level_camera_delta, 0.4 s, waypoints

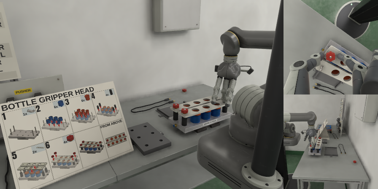R 402 394 967, 0 100 0, -53 0 -85, 39, tips 0 -32 176, 30 124 157, 0 30 178, -30 124 157. Base. Camera 524, -1 36 93, 100 4 0

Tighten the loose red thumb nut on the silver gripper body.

R500500500500494500493t500504500i500500500m500496500r500500501 B500500500
